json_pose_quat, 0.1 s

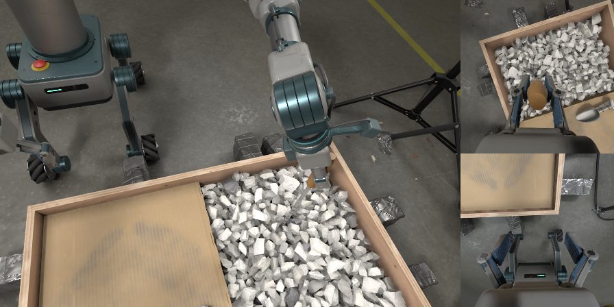R 522 -27 481, 0 0 -100, 0 -100 0, 96. L 692 539 512, 16 44 -88, 94 -34 0, 28. Camera 884 248 981, -50 22 -83, 29 95 8
{"right": {"position": [0.522, -0.027, 0.481], "rotation": [0.001, 1.000, 0.000, -0.001], "gripper": 0.096}, "left": {"position": [0.692, 0.539, 0.512], "rotation": [0.138, -0.794, -0.558, -0.199], "gripper": 0.028}}

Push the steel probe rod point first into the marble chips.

{"right": {"rotation": [0.001, 1.000, 0.000, 0.000]}, "left": {"position": [0.692, 0.538, 0.508], "gripper": 0.000}}
